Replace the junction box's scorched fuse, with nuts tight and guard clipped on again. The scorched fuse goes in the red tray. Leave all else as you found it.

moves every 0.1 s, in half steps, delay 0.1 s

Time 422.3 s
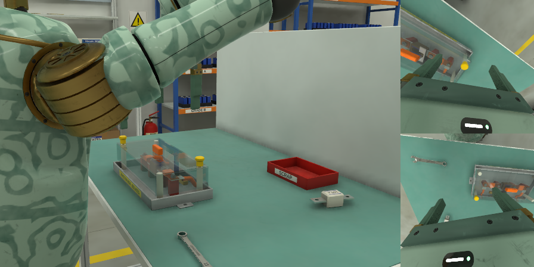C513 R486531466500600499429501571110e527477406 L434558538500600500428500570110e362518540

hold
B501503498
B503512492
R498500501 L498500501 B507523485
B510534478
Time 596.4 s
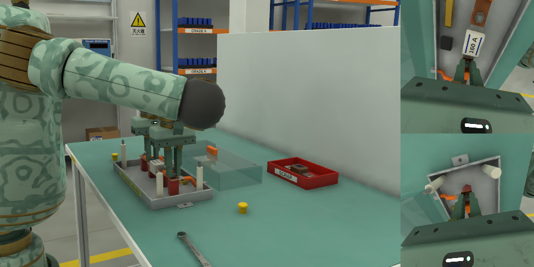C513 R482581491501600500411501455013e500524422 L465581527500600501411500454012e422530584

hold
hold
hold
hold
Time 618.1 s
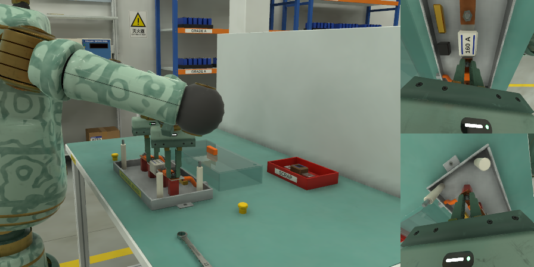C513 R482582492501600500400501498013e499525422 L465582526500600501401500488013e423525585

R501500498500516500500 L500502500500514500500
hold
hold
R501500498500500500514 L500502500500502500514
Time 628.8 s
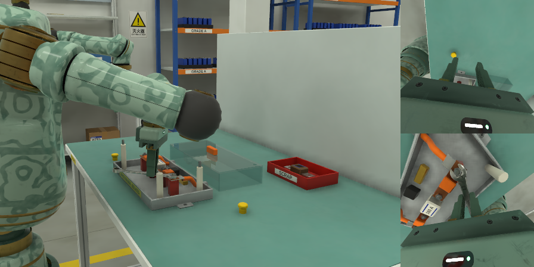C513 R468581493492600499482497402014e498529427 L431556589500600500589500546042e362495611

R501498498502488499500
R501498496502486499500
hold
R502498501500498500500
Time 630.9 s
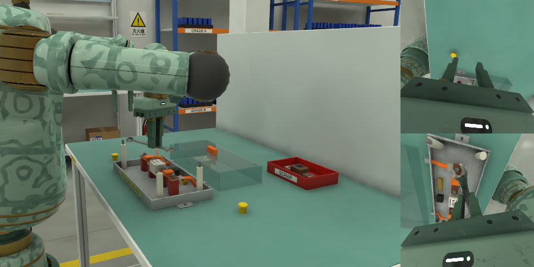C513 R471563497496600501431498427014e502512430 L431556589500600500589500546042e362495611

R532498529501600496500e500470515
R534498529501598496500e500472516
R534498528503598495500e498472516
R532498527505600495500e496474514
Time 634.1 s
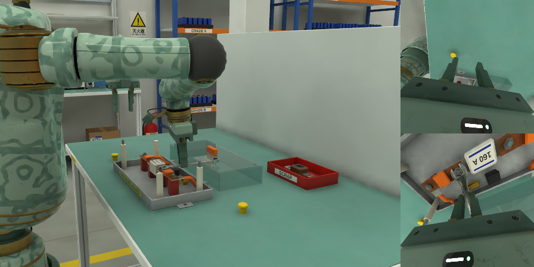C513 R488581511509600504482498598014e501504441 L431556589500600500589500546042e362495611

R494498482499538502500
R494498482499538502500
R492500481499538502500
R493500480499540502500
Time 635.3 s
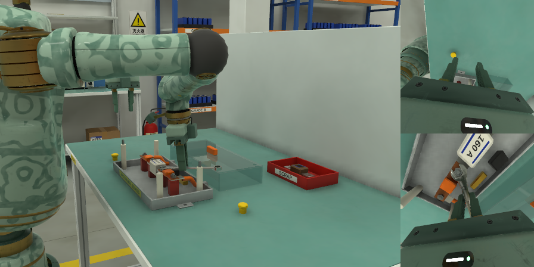C513 R488581505509600500519498598014e501502439 L431556589500600500589500546042e362496611

hold
R499498504501494502500
R505496505501490502500
R511488505
R515480504
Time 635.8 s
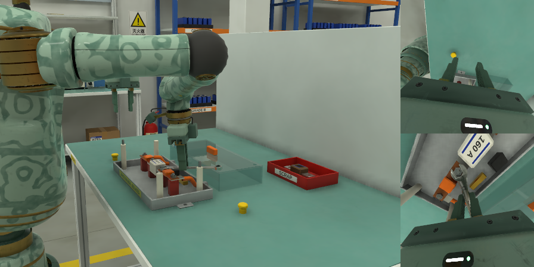C513 R489581506508600501514498599014e501503439 L431556589500600500589500546042e362496611

R511468505500498500500
R501460511500494500500
R485470535500480500500
R472484561500462500500
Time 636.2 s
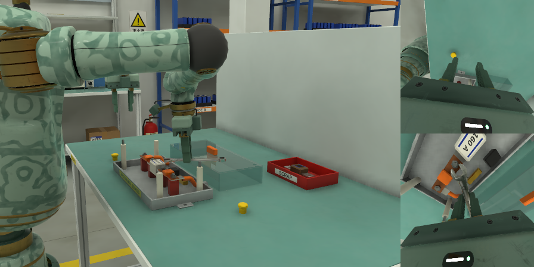C513 R491575508508600501512498599014e501499439 L431556589500600500589500546042e362496611

R465494578500452500500
R461496585502448501500
R462496583502448501500
R464498575502454499500
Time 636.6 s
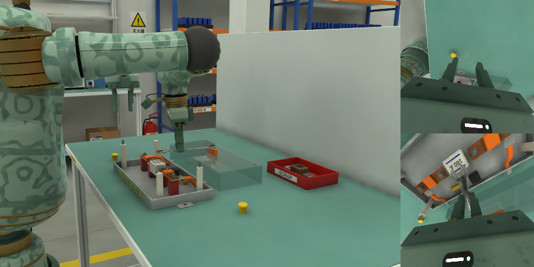C513 R484573524506600503478498597014e498501453 L431556589500600500589500546042e362496611

R474508551502468499500
R488516524502484499500
R496514507502494501500
R498510501500498500500
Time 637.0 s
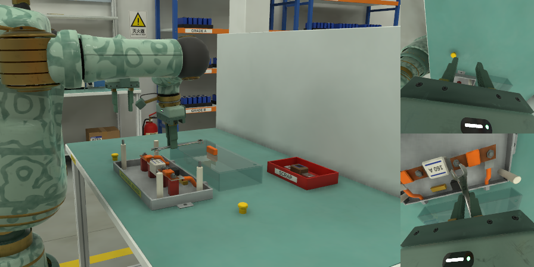C513 R478575535506600505454498589014e493506463 L431556590500600500589500546042e362496611

hold
hold
hold
hold
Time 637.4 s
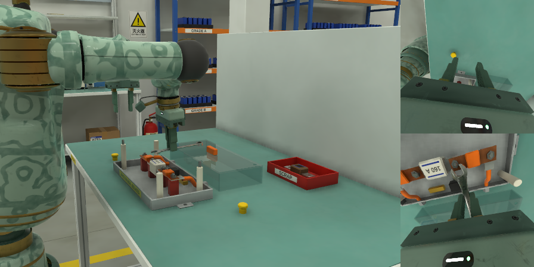C513 R478576536506600505453498588014e493507464 L431556589500600500589500546042e362496611

hold
R505510497501506498500
R511520497501510498500
R509520498501508498500
R501518498
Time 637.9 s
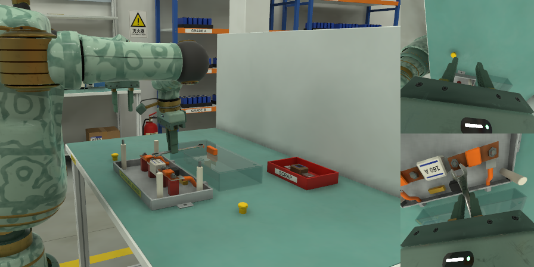C513 R479578536507600505457498590014e493508463 L431556589500600500589500546042e362496611

R497510497
R495502495
R492498492
R486498490
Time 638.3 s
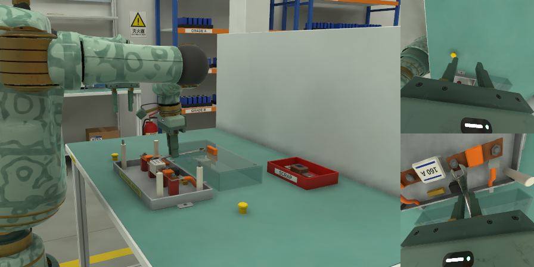C513 R479581535508600506459498591014e493509463 L431556589500600500589500546042e362496611

R487498488
R488498489499502502500
R495498486499516502500
R502496484500530500500
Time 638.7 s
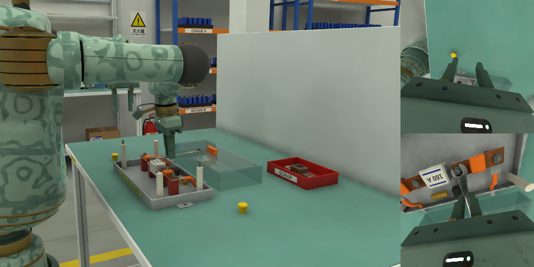C513 R477581533507600505460498592014e494508462 L431556589500600500589500546042e362496611

R503496480500538500500
R503498480499540502500
R501498480499540502500
R499498479498542501500
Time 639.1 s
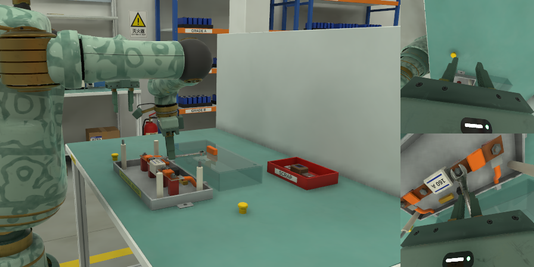C513 R478581530508600504482497598014e495506460 L431556590500600500589500546042e362496611

R499498479498542501500
R499498481499538502500
R498498491499512502500
R499498504498488501500
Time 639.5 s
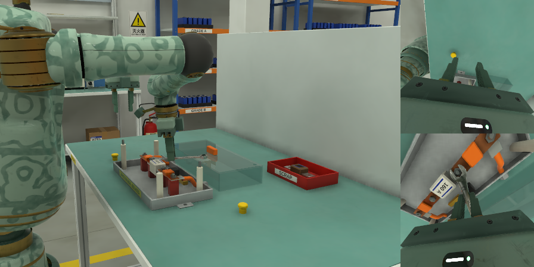C513 R479581526509600502508497600014e495503459 L431556590500600500589500546042e362496611

R498498506498488499500
R498498501500496500500
R498498499
hold
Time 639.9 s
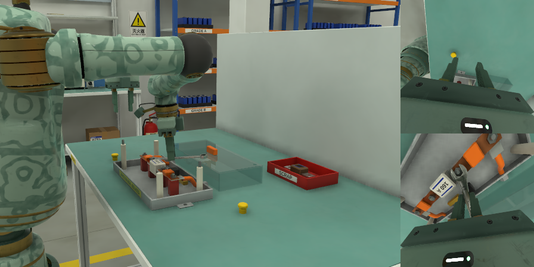C513 R479581527508600501502498600014e495504460 L431556589500600500589500546042e362496611

hold
hold
R503498503500498500500
R509498504
R512490503
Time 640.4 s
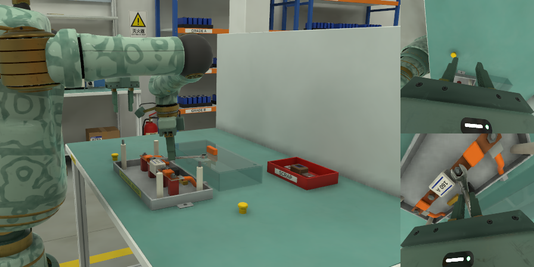C513 R479581527508600501501499600014e495504460 L431556589500600500589500546042e362496611

R512478503
R506466508502498501500
R498460516500492500500
R483470541501480498500
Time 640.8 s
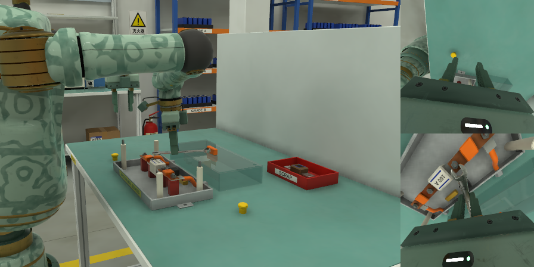C513 R481574529508600502498498600014e495500460 L431556589500600500589500546042e362496611

R468486566500468500500
R463494579500462500500
R463500577501464498500
R476508554502474499500
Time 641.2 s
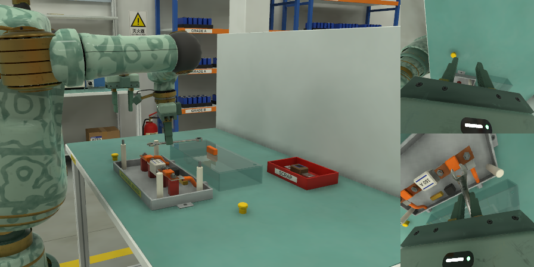C513 R474573545507600503473499596014e487503474 L431556590500600500589500546042e362496611

R487516526502486499500
R496516509
R499510502
R500504500
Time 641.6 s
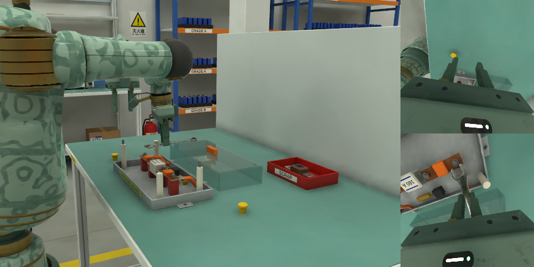C513 R472576549507600504467498594014e484506477 L431556589500600500589500546042e362496611

hold
hold
hold
R503510495500508500500
R506520491499516502500
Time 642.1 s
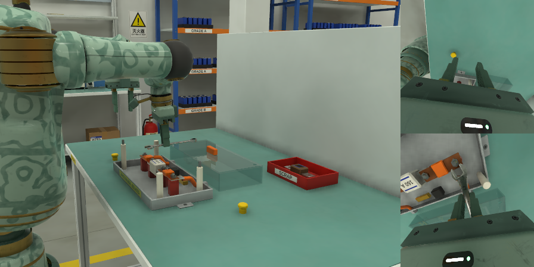C513 R472576549507600505467498594014e484507477 L431556589500600500589500546042e362496611

R506524493499512502500
R501520496
R497510497
R493502496
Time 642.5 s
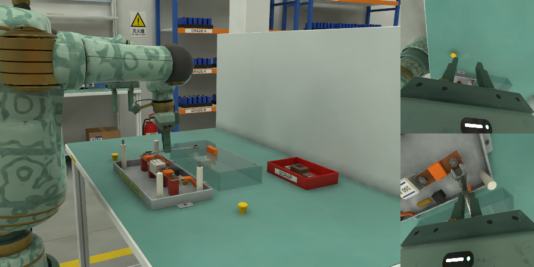C513 R473581548507600504474498597014e484510476 L431556589500600500589500546042e362496611

R491498494
R488498491500500500500
R486498490
R486498490500502500500
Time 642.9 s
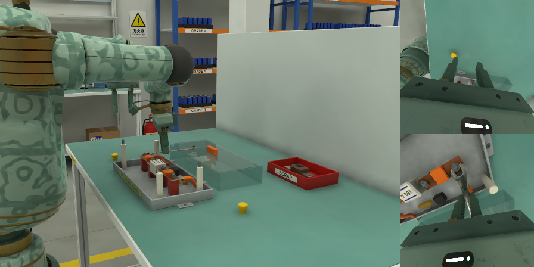C513 R471581547507600504474498597014e485509476 L431556589500600500589500546042e362496611

R493498488500516500500
R498498485500530500500
R499498481498536501500
R497498479498540501500
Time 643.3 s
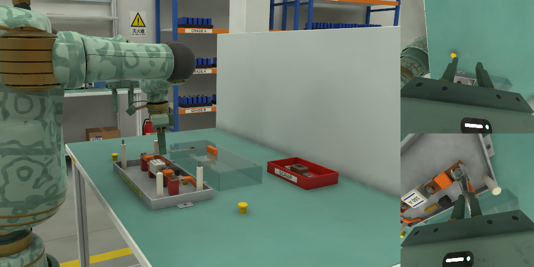C513 R470581545508600504485498599014e486507475 L431556590500600500589500546042e362496611

R497498479499540502500
R495498480499540502500
R493498480498542501500
R492498481498536501500
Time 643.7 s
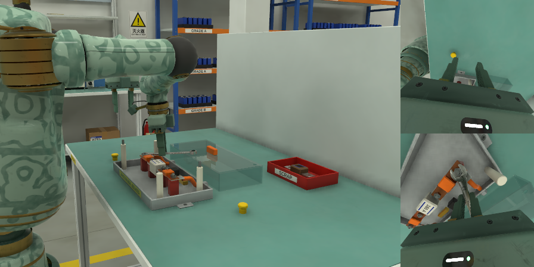C513 R471581541509600501512498599014e487504474 L431556590500600500589500546042e362496611

R494498492499512502500
R498498501499490502500
R497498503499488502500
R498498501499494502500
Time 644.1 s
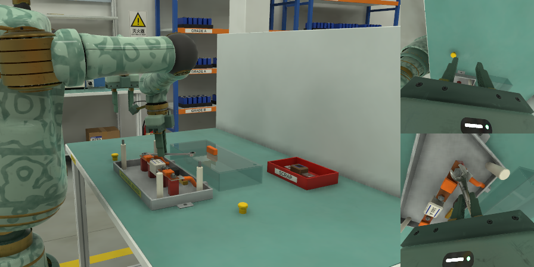C513 R471581540509600500520498598014e487503473 L431556589500600500589500546042e362496611

hold
R496498499
hold
hold
R502496501
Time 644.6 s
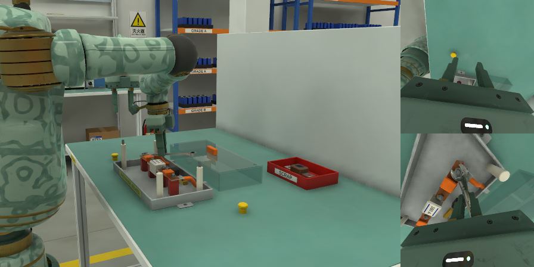C513 R471581540508600500518498598014e487504473 L431556589500600500589500546042e362496611

R508494502
R514486504
R515474504501500498500
R510454501
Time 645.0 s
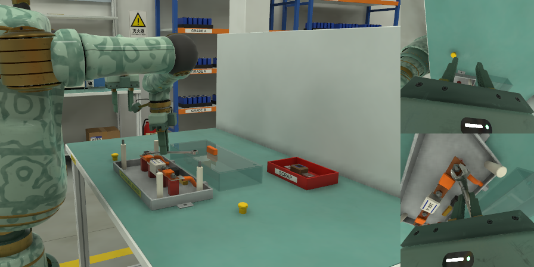C513 R473578541508600500517498598014e487502473 L431556589500600500589500546042e362496611

R506438493500498500500
R507428473498488499500
R512432445496474501500e529462445
R520458414495458503500e545488415
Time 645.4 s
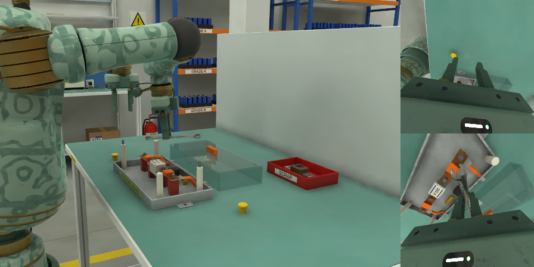C513 R475566537509600501510499599014e489495469 L431556590500600500589500546042e362496611

R527488389495448503500e551506393
R527502379493442502500
R525504378494440500500
R524504378493440502500
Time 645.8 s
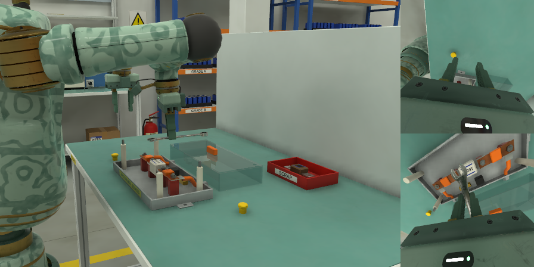C513 R480562513507600501470501595014e499495447 L431556589500600500589500546042e362496611

R522506376493440502500
R522506376493442502500
R524504376493442502500
R526502377495440503500
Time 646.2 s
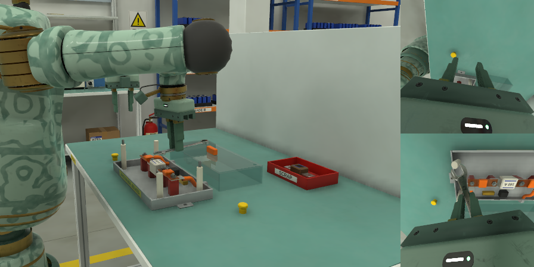C513 R486563482505600501427503569014e501500412 L431556589500600499589500546042e362496611

R526502377496440501500
R526506377496440501500
R526508377495440503500
R525508378495442503500
